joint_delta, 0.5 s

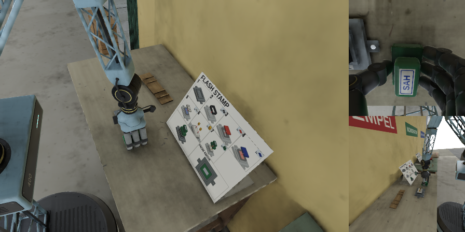R joints -36 37 -16 136 51 12 55, 467 166 846, 0 0 -100, 14 -99 0, 44, tips 0 -35 175, 30 32 178, 0 32 178, -30 33 178. Torso joints 555. Base. Camera 423 -394 1616, 24 62 -75, 96 -28 8

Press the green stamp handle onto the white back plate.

R460467468497412536455485t500523492i500486496m500486496r500487497
